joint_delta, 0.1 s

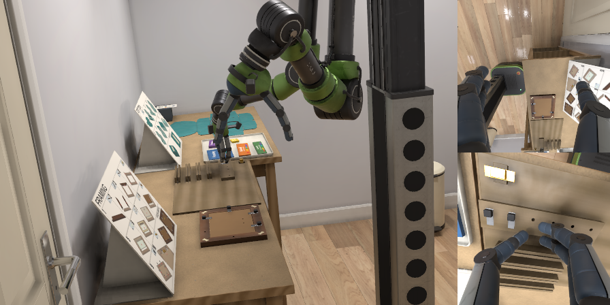R joints 33 0 78 -33 -50 -124, 407 -483 860, 0 1 -100, -28 96 1, 15, tips 0 -17 146, 12 15 147, -12 15 146. L joints 54 6 129 37 -108 137, 358 496 1192, 2 2 -100, 99 -14 2, 126, tips 0 75 145, 12 -74 147, -12 -74 147. Torso joints 828. Base. Camera 447 1669 1502, -3 -96 -28, -99 6 -11

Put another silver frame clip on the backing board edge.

R563510483571574333500t500500500i500500500m500499500 B500500500
